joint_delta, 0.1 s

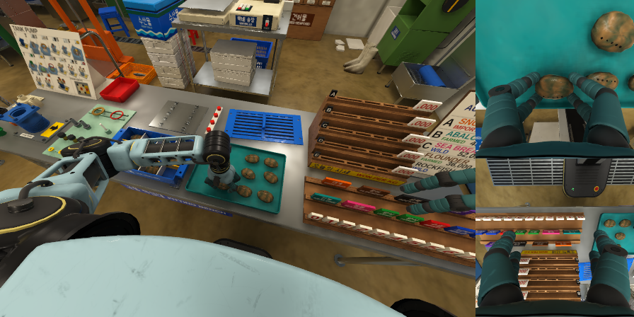R joints 109 90 -71 136 119 -115 -38, 284 -313 312, 0 0 -100, 0 100 0, 112, tips 19 -66 131, 19 66 131, -19 66 131, -19 -66 131. L joints 48 46 -72 127 -121 95 -16, 338 127 32, 0 0 -100, -2 -100 0, 40, tips 19 27 131, 19 -29 131, -19 -28 131, -19 28 131. Torso joints 686. Base. Camera 126 17 572, 52 14 -84, 25 -97 0

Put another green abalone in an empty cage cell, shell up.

R500500500501500500501500t500500500i500500500m500500500r500500500 L531536551547573537502497t500498500i500502500m500502500r500498499 B500500500
